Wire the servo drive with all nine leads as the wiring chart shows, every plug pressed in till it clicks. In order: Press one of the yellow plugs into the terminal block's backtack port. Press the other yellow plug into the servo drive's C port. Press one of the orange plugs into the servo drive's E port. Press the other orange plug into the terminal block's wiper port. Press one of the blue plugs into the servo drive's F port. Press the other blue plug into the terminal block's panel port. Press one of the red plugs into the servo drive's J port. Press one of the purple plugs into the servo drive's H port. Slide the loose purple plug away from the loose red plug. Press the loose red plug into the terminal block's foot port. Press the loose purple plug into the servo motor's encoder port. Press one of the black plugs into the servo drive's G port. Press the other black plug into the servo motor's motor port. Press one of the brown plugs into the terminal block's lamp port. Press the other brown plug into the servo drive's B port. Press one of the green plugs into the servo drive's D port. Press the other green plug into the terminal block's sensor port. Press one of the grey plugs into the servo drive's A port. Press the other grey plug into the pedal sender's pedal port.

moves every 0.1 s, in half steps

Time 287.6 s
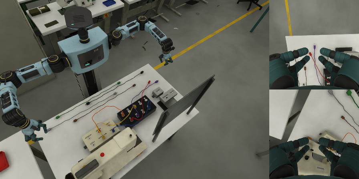C556 R380754334523597492526502597020t519481609i519518608m481521631r481479631e328715403 L584763500517598510557499418024t519520609i519480609m481480631r481520631e531711557

hold
hold
hold
hold
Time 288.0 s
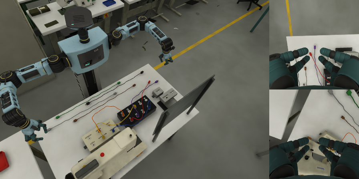C556 R380754334523597492526502597020t519481609i519518608m481521631r481479631e328715403 L584762500517598511557500418024t519520609i519480609m481480631r481520631e532711557

B500507500
B500519500
B501532500
B501542500
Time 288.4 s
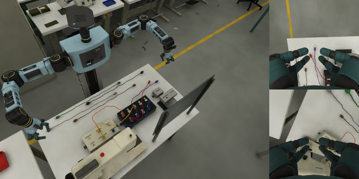C556 R383755337524597492526501597020t519481609i519518608m481521631r481479631e334715408 L587761502517598512557500418024t519520609i519480609m481480631r481520631e538711561

B501551501
B501556501
B502558500
B501556500
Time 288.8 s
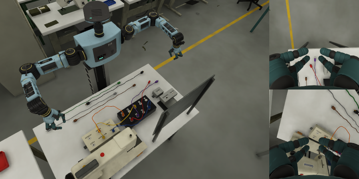C556 R406754353523597492526502597020t519481609i519518608m481521631r481479631e353715422 L609762519517598511557500418024t519520609i519480609m481480631r481520631e557711576

B501551500
B501543500
B501533500
B500520501
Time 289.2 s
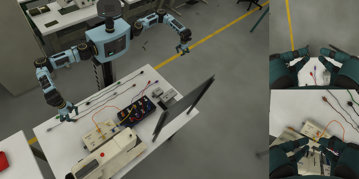C556 R422754365523597491526502597020t519481609i519518608m481521631r481479631e369715433 L625763531516598511557500418024t519520609i519480609m481480631r481520631e572711587

B500508500
hold
hold
hold
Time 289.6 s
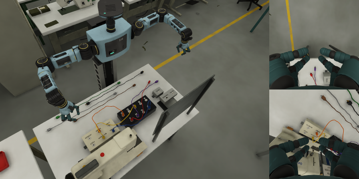C556 R422755365524597492526502597020t519481609i519518608m481521631r481479631e370715435 L626762531517598511557500418024t519520609i519480609m481480631r481520631e574711588

hold
hold
hold
hold
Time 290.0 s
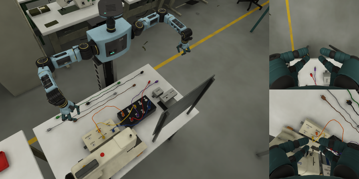C556 R423754366523597492526502597020t519481609i519518608m481521631r481479631e370715435 L626762532517598511557500418024t519520609i519480609m481480631r481520631e574711588

hold
hold
hold
hold
